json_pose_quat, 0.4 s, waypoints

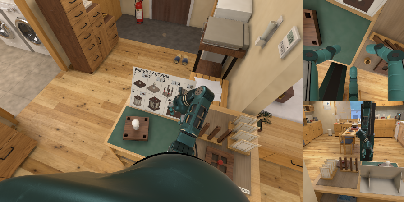R 517 40 220, -2 0 -100, -10 -100 0, 60, tips 0 -38 152, 33 19 153, -33 19 153. Base. Camera 96 27 946, 52 22 -83, 39 -92 0
{"arm": {"position": [0.517, 0.040, 0.220], "rotation": [0.002, -0.999, 0.049, 0.010], "gripper": 0.060, "thumb": [0.000, -0.038, 0.152], "index": [0.033, 0.019, 0.153], "middle": [-0.033, 0.019, 0.153]}, "base": [0.000, 0.000, 0.000]}

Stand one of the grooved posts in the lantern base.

{"arm": {"position": [0.541, -0.057, 0.218], "rotation": [-0.002, -1.000, -0.026, 0.000], "thumb": [0.000, -0.037, 0.152]}}
